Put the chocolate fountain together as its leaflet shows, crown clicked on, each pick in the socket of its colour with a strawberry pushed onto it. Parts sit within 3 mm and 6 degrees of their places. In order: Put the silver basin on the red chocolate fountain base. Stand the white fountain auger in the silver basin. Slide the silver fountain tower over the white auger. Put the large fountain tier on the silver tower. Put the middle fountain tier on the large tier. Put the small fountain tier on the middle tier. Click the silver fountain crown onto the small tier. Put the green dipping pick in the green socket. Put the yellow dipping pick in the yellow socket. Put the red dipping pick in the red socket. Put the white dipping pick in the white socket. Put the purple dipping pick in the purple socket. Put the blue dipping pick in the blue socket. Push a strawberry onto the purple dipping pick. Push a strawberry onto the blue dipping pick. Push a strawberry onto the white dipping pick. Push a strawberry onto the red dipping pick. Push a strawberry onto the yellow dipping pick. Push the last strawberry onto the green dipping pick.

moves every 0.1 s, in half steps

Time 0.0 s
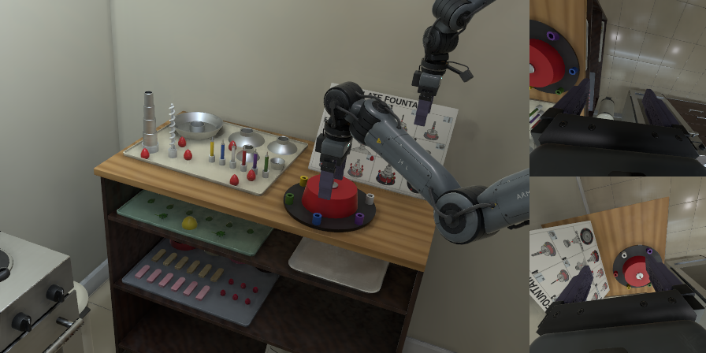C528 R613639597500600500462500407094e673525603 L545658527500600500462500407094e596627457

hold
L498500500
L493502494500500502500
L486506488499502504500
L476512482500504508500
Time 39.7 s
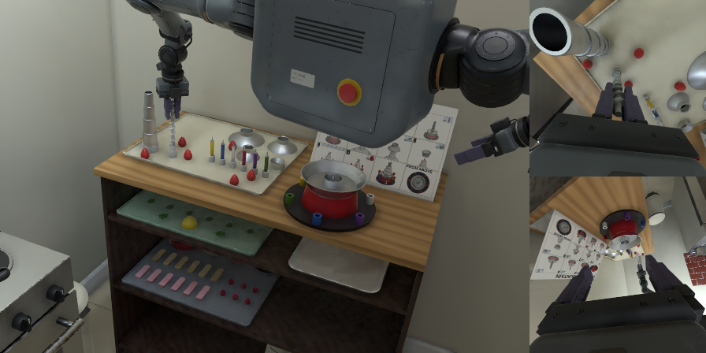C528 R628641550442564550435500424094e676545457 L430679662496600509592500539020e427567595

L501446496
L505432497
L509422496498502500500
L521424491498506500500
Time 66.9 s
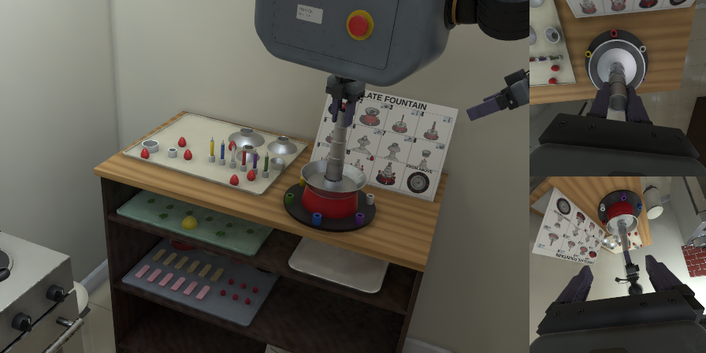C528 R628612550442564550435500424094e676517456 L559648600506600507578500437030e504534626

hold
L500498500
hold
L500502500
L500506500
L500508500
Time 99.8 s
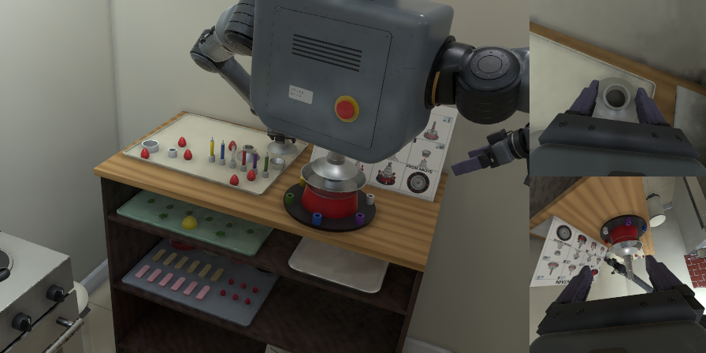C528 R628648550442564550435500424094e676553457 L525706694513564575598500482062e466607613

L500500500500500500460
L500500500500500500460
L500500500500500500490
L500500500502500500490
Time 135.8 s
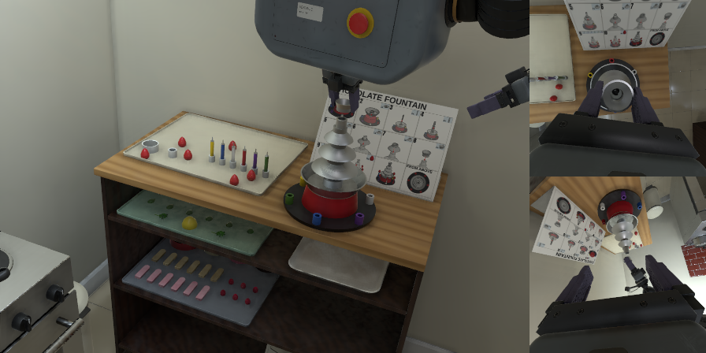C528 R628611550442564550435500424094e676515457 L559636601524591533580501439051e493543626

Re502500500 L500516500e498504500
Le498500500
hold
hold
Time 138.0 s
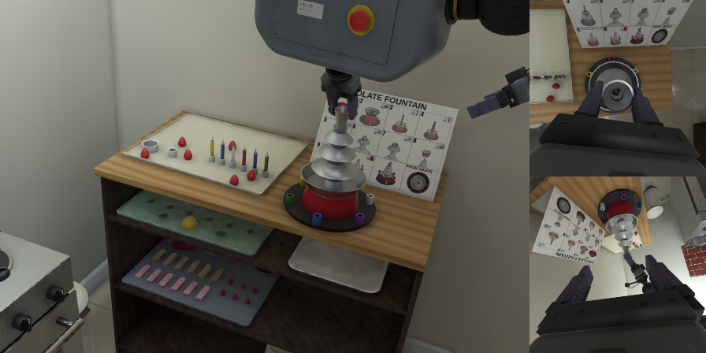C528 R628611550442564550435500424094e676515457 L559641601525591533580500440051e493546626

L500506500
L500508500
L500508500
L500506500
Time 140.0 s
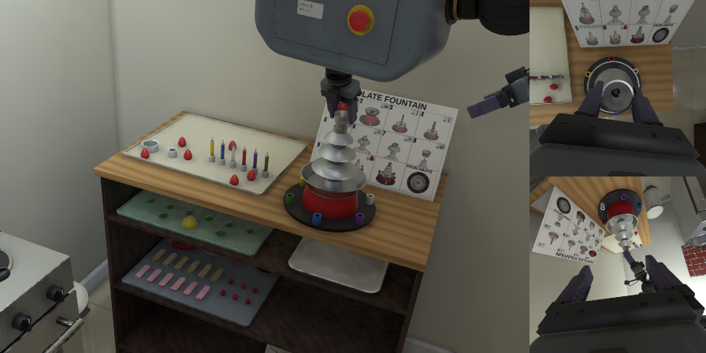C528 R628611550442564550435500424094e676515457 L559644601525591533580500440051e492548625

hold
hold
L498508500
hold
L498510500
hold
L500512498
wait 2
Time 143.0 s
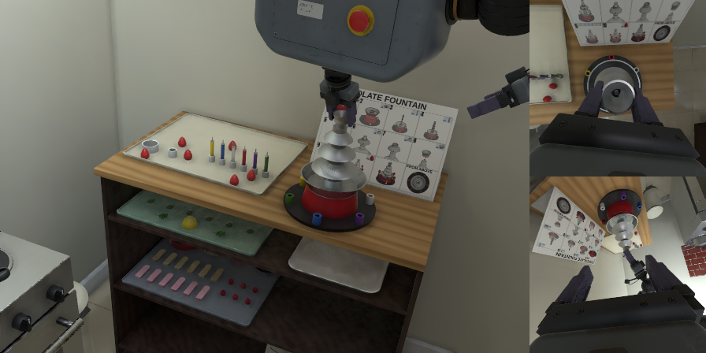C528 R628611550442564550435500424094e676515457 L559646600525591533580500440050e492549625

hold
hold
hold
L502500500
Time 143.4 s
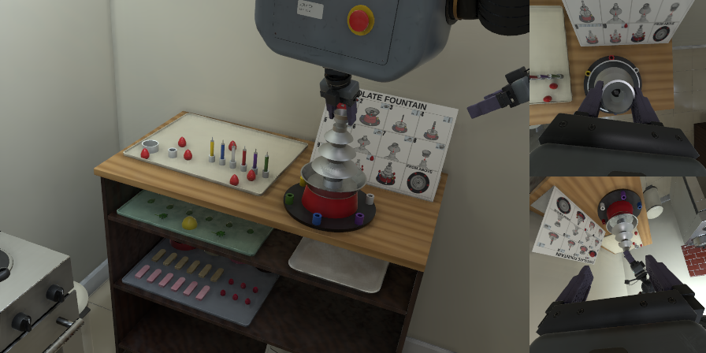C528 R628611550442564550435500424094e676515457 L559645600525591533580500440050e492549625

L502504500
L500504500
L500502502
L500502502
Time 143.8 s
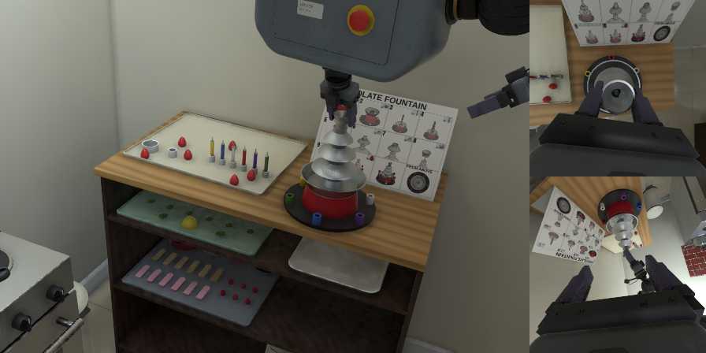C528 R628611550442564550435500424094e676515457 L559646601525591533580500440050e492549625

L500504500
hold
hold
L498502500500500500516
hold
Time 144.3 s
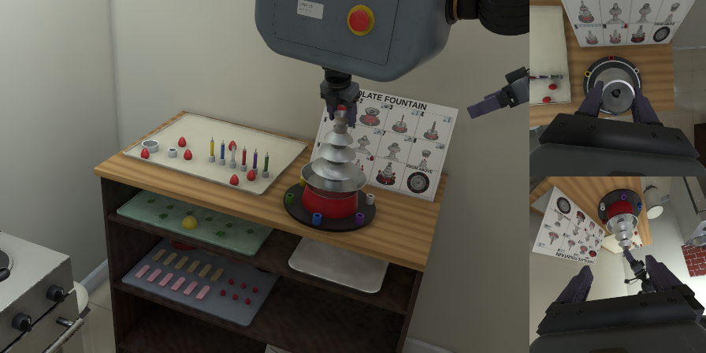C528 R628611550442564550435500424094e676515457 L559646601525591533580500440050e492550625

hold
hold
hold
hold
L500498500
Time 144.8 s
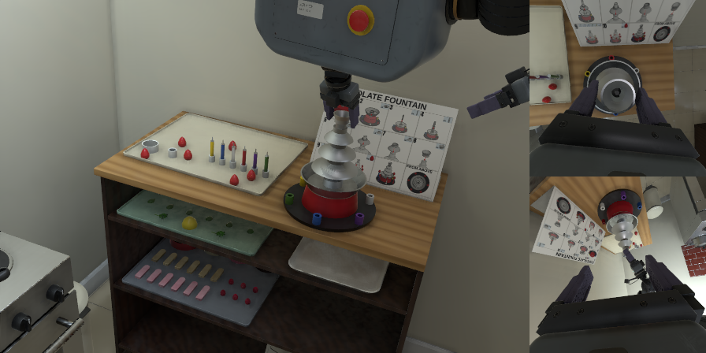C528 R628611550442564550435500424094e676515457 L559646601525591533580500440066e492550625

hold
hold
hold
L497490495
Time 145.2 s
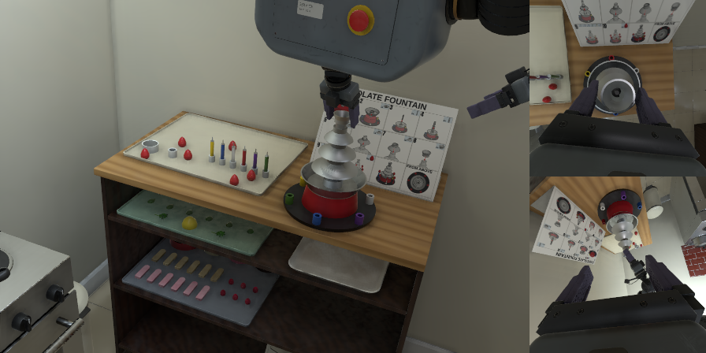C528 R628611550442564550435500424094e676515457 L559646601525591533580500440066e492550625

L494476490
L491460487e509474504
L482450489500498500500e507466506
L465450500496488501500
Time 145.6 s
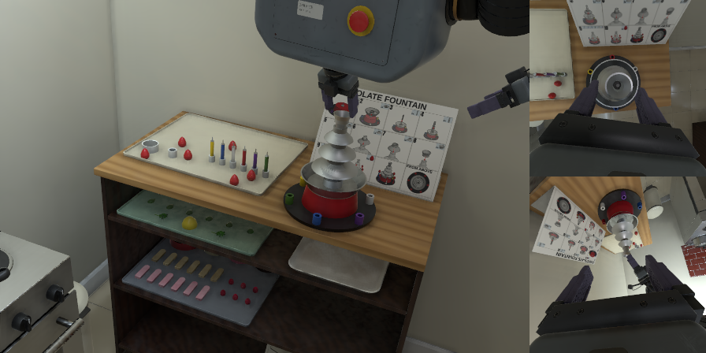C528 R628611550442564550435500424094e676515456 L557638598525591533580500440066e493545626

L450458511493478502500e474456504
L445478522493472502500e467456500
L448500529491470502500e451474496
Re500498502 L449508533489468503500
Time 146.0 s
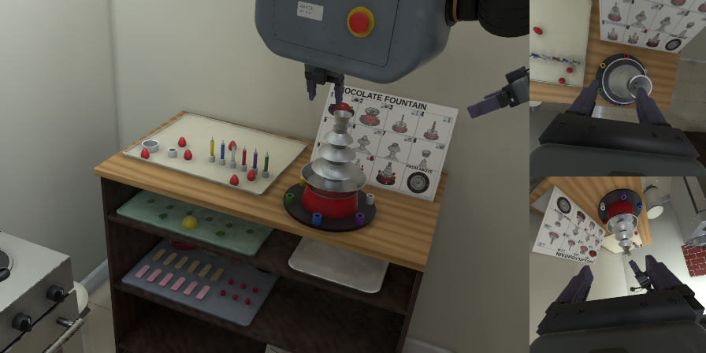C528 R628611550442564550435500424094e676516456 L544633603516593532591498460066e484537626

L447506532491468504500
L448504535491470502500
L446508536491470502500
L448506537491470502500
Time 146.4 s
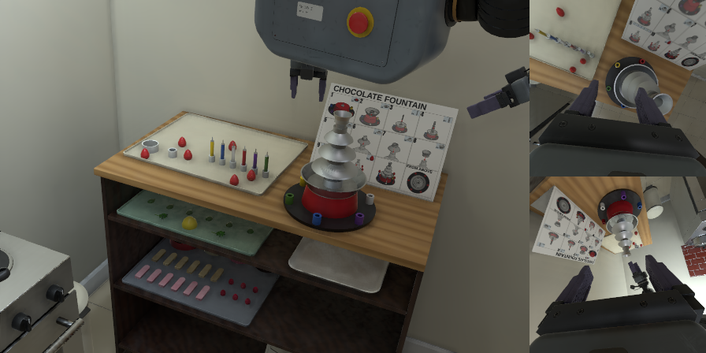C528 R628611550442564550435500424094e676515456 L532634611508596528598497482066e470536623

L450504535491468502500
L448504535491468502500
L446504536491470502500
L446504534491470502500
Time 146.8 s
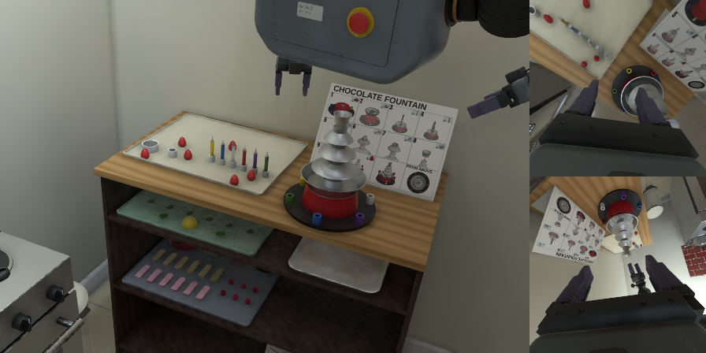C528 R628611550442564550435500424094e676515456 L521635619500598522600498506066e457536618

L447504532491470502500
L449508533492468500500
L451512533494468499500
L450514535494470499500
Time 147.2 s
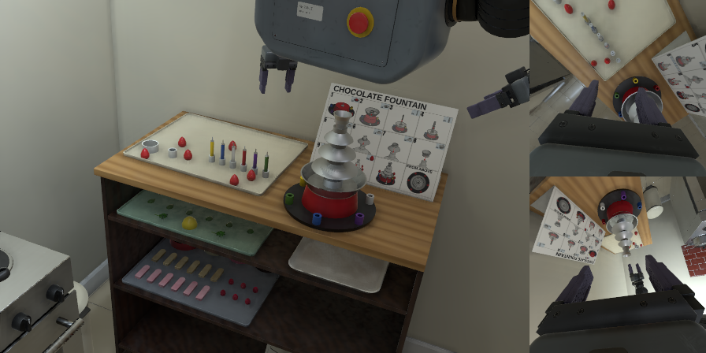C528 R628611550442564550435500424094e676515456 L510637626496599516595499530066e448536613

L452516538495470497500
L452516538495468497500
L452516536495468497500
L454514536497468497500
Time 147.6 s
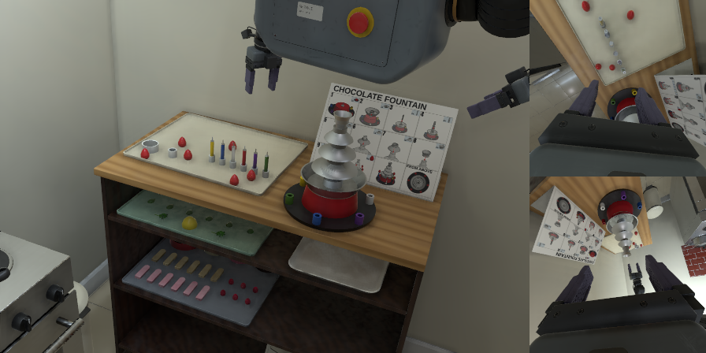C528 R628611550442564550435500424094e676515456 L500640634495599511587499550066e441537608

L453514534497468495500
L453514532497470495500
L449516531495470497500
L453516532495468497500
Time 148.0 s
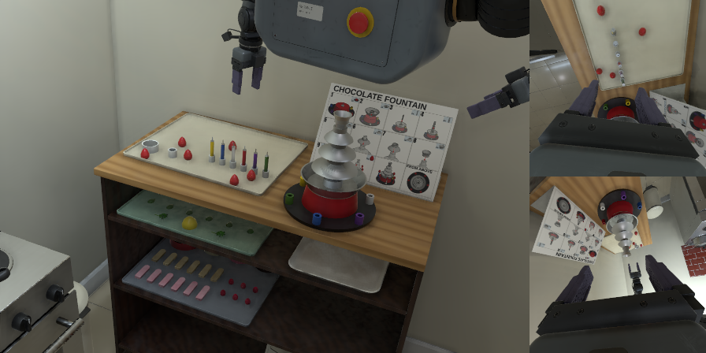C528 R628611550442564550435500424094e676515456 L488644642497600506570498571066e437538605

L453514532495468497500
L453514534497468495500
L454516536497470495500
L459516531497474497500e505496505
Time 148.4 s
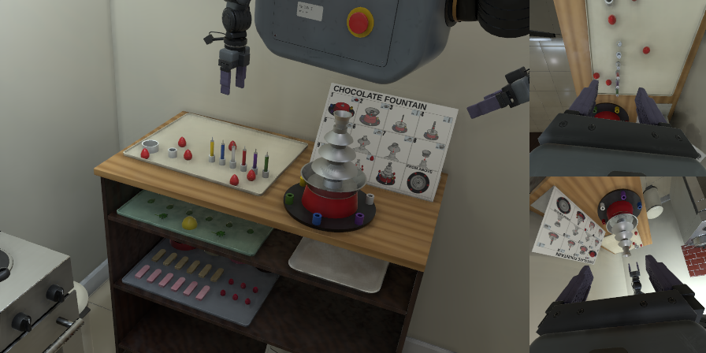C528 R628611550442564550435500424094e676515456 L478648649499600502552499586066e435538603

L469512527497478497500
L477508519499484498500
L481508512498488500500
hold
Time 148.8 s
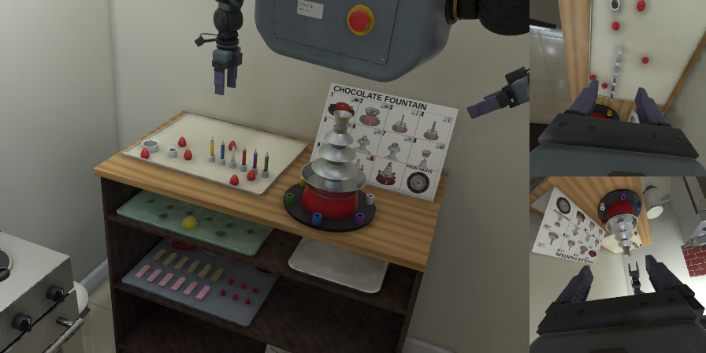C528 R628611550442564550435500424094e676515457 L473649653500600500541500591066e437538604

hold
L500500500
hold
hold
R500506500e499510496 L500506500e498506500
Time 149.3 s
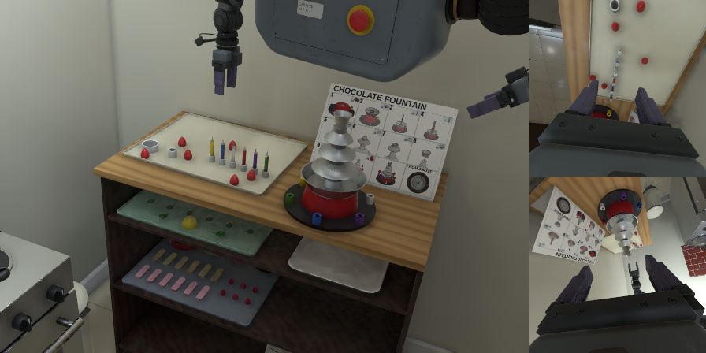C528 R628611550442564550435500424094e676515457 L473650653500600500541500591066e437538604

R500518500e499522496 L500518500e498518500
R498530500e500532498 L500530500e498532500
R500540500e501540502 L499542498e500538500
R500552500e502544507 L500552500e503542503
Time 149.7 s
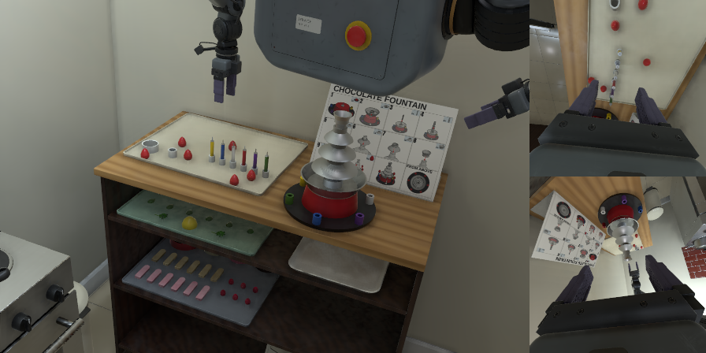C528 R628619550442564550435500424094e676521457 L473658653500600500541500591066e437544605

R500550500e501544504 L500548500e501544502
R500546500e500544500 L500544500e500544500
R500544500e500546498 L500546500e500544500
R500544500e500544500 L502544500e500544500
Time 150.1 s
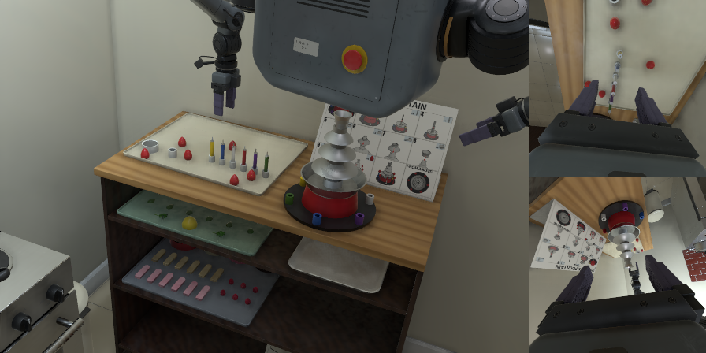C528 R628629550442564550435500424094e677532458 L473668653500600500541500591066e437554605

R502542500e500542500 L500542500e498542500
R500540500e500542498 L500540500e499542498
R500536500e500538498 L500536500e498538500
R500536500e500536500 L500536500e500536500
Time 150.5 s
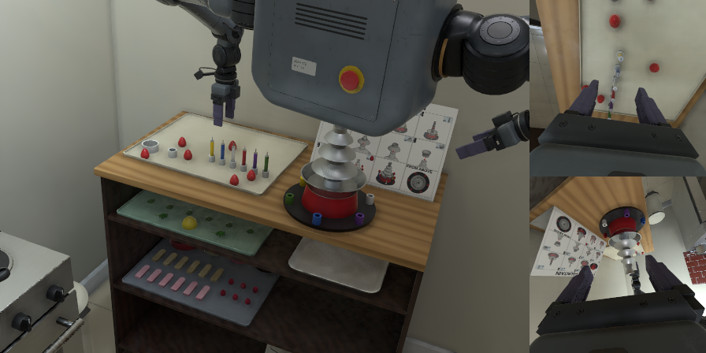C528 R628638550442564550435500424094e677541457 L473677653500600500541500591066e437563605

R500536500e500536500 L501536502e500536500
R500536500e500536500 L500536500e498536500
R500538500e500538500 L498538500e500538500
R500538500e500538500 L500538500e498538500
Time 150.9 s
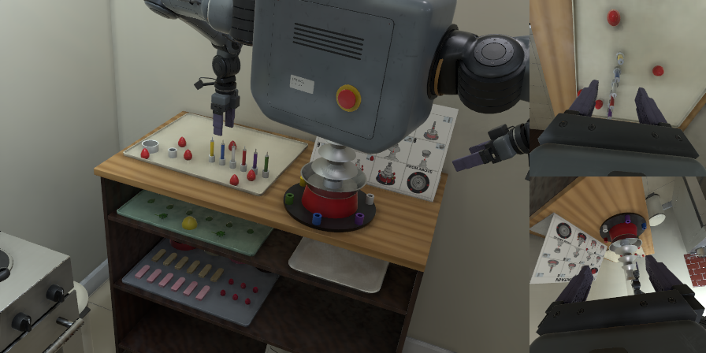C528 R628646550442564550435500424094e677549458 L473685653500600500541500591066e437571605

R500534500e499536496 L500534500e497536497
R500524500e498534491 L500524500e495534495
R500512500e498520493 L500512500e495520497
R500504500
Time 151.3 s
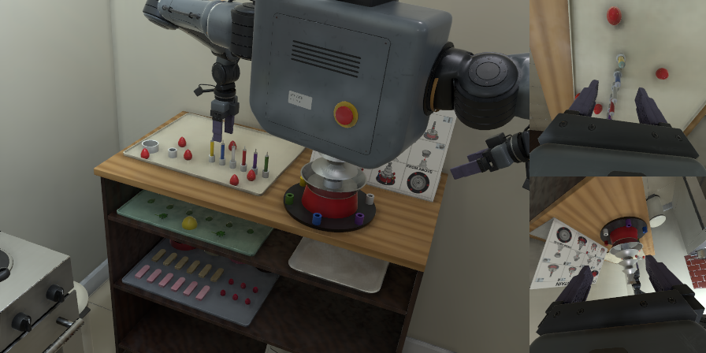C528 R628651550442564550435500424094e676555456 L473689653500600500542500591066e437578604

hold
hold
hold
L500502498500500500466
L509502496
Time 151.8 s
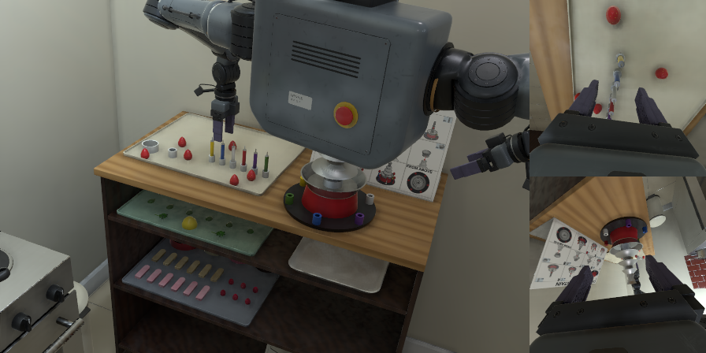C528 R628651550442564550435500424094e676555456 L473689653500600500541500591066e437578604

L520500493
L536500488
L547500483
L559500475
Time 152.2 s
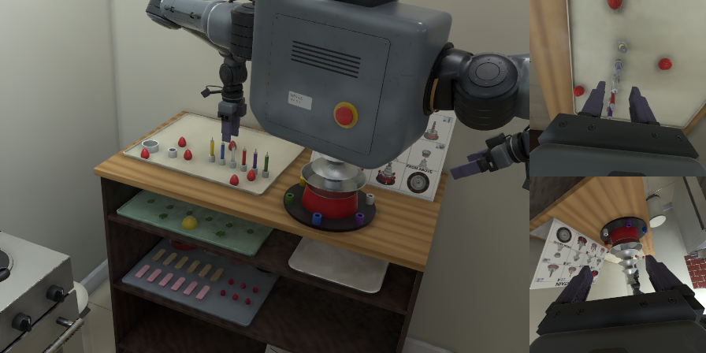C528 R628651550442564550435500424094e676555456 L481689650500600500541500591037e439578606

L567500471
L570502467500498500500
L570502466
L570502467
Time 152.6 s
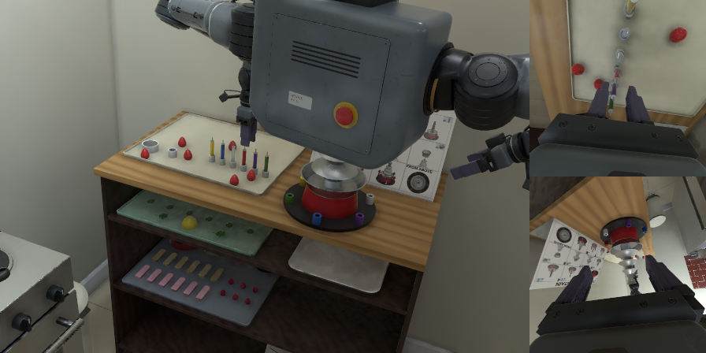C528 R628651550442564550435500424094e676555456 L496689643500600500541500591032e444579610

L567504469
L560514471
L551528475
L530540485e535512519
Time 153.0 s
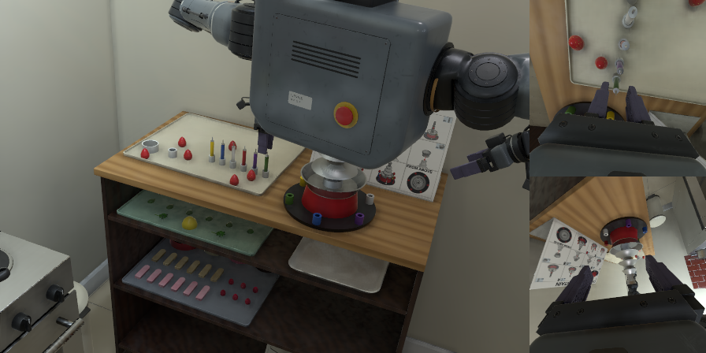C528 R628651550442564550435500424094e676555456 L509693637500600500541500591032e452582615

L512544495
L500538500
L498530500
L498516501
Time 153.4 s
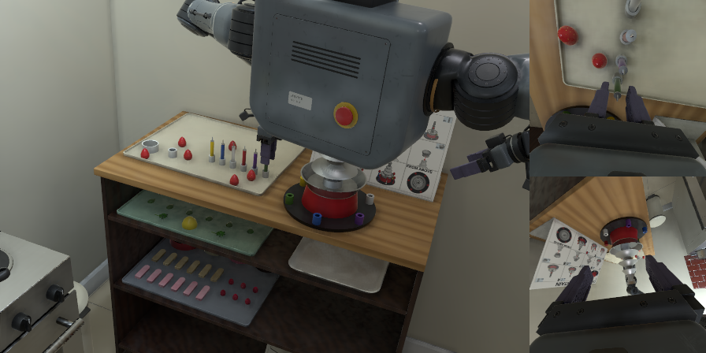C528 R628651550442564550435500424094e676555456 L510701636500600500541500591032e457584617

hold
hold
hold
L502500500500500500468
hold
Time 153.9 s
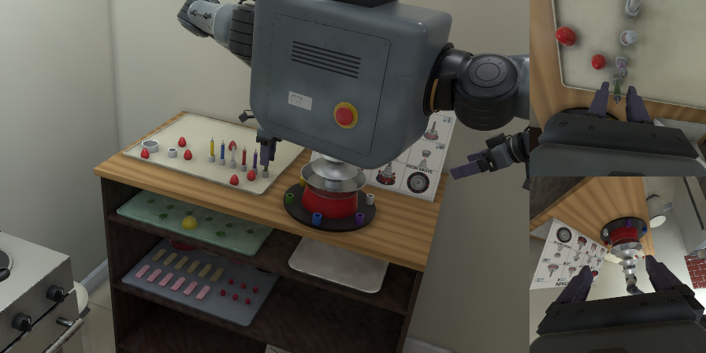C528 R628651550442564550435500424094e676555456 L510702637500600500541500591032e457585617

hold
hold
hold
L500500500
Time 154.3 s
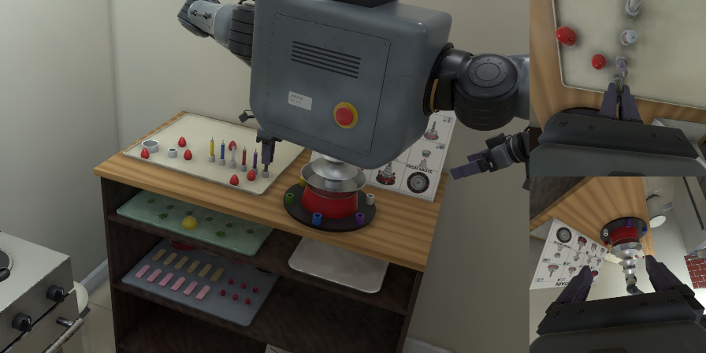C528 R628651550442564550435500424094e676555456 L510702636500600500541500591011e457585617

hold
hold
L500490500
L500480502
L500470502
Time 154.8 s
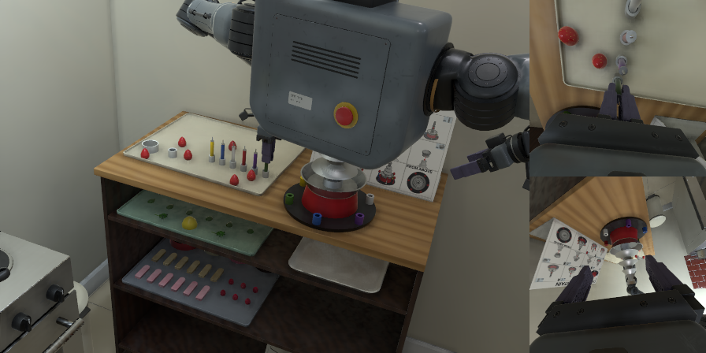C528 R628651550442564550435500424094e676555456 L510700636500600500541500591011e456584617

L502460500
L504448493500498500500
L507446481500492500500
L515464464500486500500
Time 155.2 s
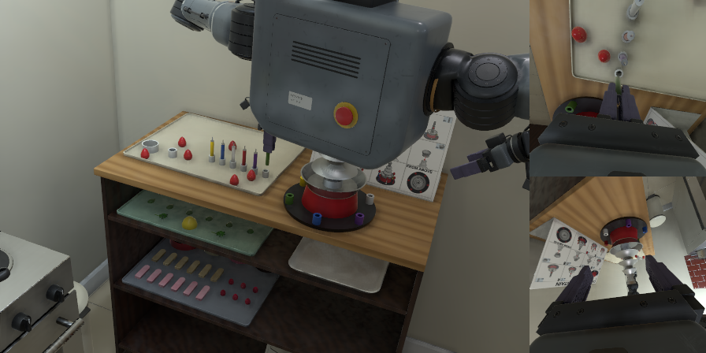C528 R628651550442564550435500424094e676555456 L511690635500600500539500592011e452580615

L523488448500480500500
L529500439498478500500e513500507
L529500439498478500500
L526500443500476500500
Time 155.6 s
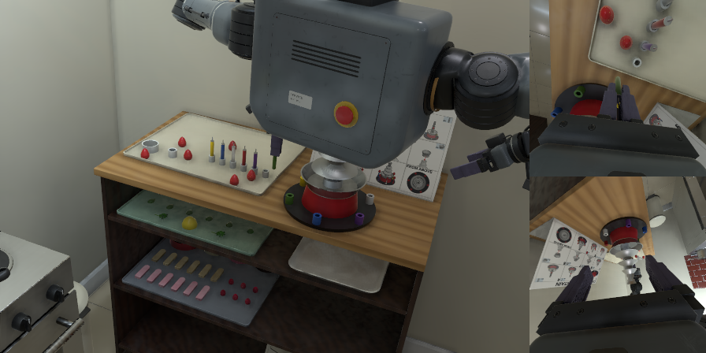C528 R628651550442564550435500424094e676555457 L517687623500600500523500597011e453580616

L525502438500476500500
L527500439500478500500
L529500441498478500500
L529500441498478500500
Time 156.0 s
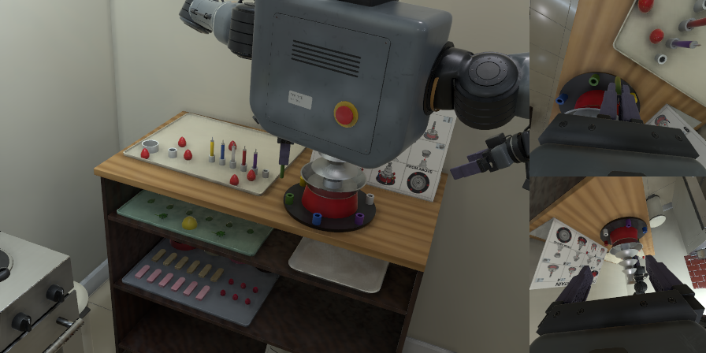C528 R628651550442564550435500424094e676555457 L522687609500600500505500600011e458583618

L527500441500478500500
L521504446500480500500e536508513
L517508457500484500500
L512514474500490500500
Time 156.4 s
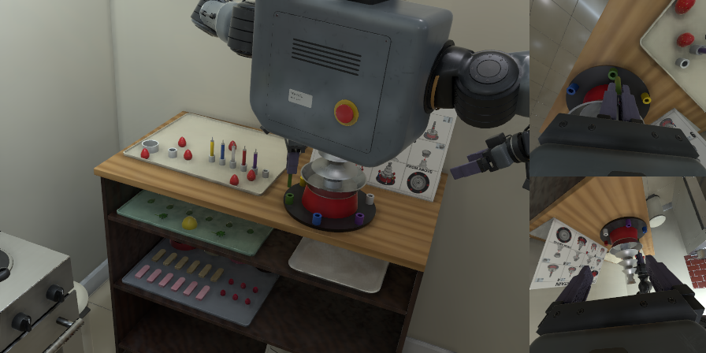C528 R628651550442564550435500424094e676555457 L527688598500600500490500600011e466585621

L507518487
L503512497
hold
hold
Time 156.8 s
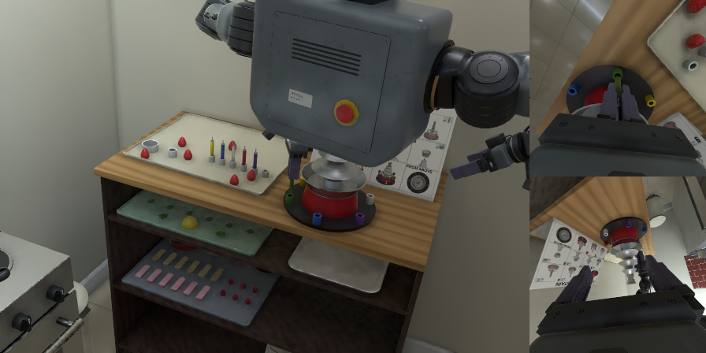C528 R628651550442564550435500424094e676555457 L528691596500600500489500599011e468587621

hold
L500502500
L498504500
L499506498
L499510498
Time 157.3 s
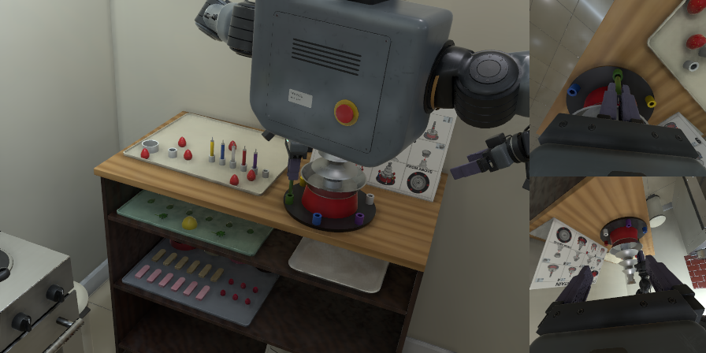C528 R628651550442564550435500424094e676555457 L528692596500600500489500599011e468588621

L500510500
L502510500
L502510500
L500508500
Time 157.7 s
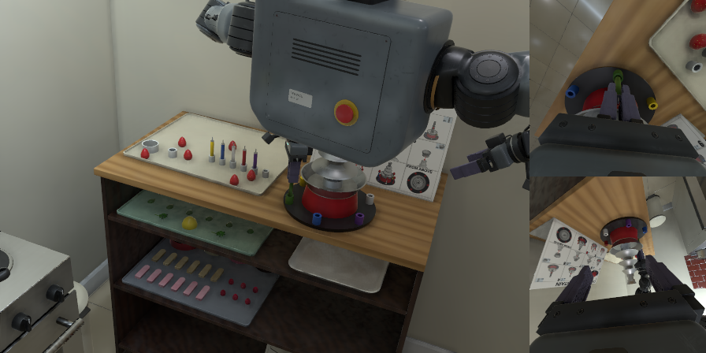C528 R628651550442564550435500424094e676555457 L528694596500600500489500599011e469589621

L500504500
hold
hold
L500506500
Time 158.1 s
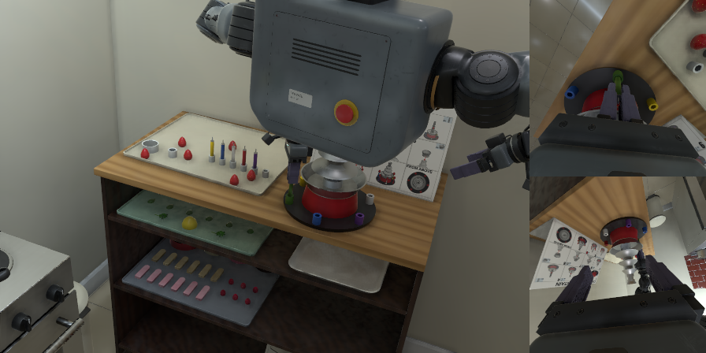C528 R628651550442564550435500424094e676555457 L528695596500600500489500599011e469589621

L500514500
L500518500
L500516502
L500514500
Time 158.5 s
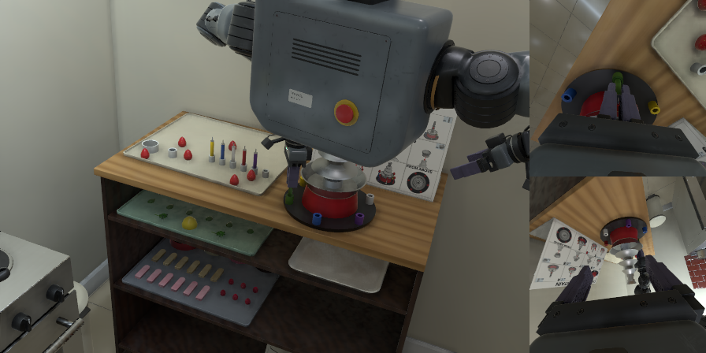C528 R628651550442564550435500424094e676555457 L528698596500600500489500599011e469591621

L500512500
hold
L500502502
hold
hold
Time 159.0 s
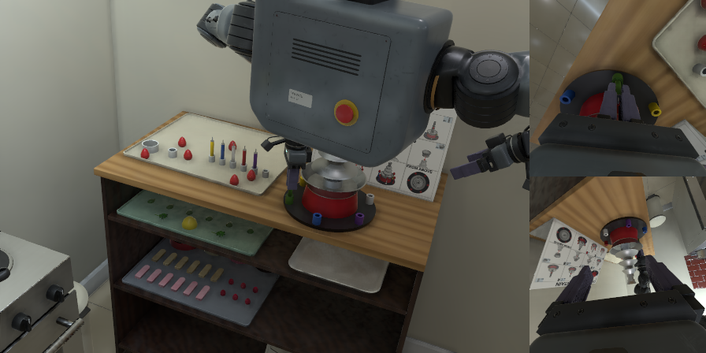C528 R628651550442564550435500424094e676555457 L528700596500600500489500599011e469592621

L500504500
L500506500
hold
L500504502
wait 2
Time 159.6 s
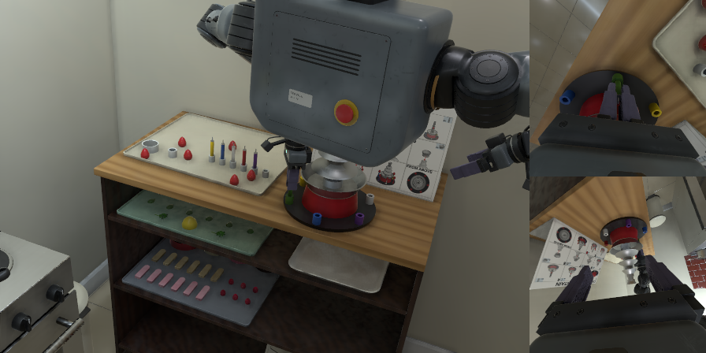C528 R628651550442564550435500424094e676555457 L528700596500600500489500599011e469592621

L502508500
L502510500
hold
hold
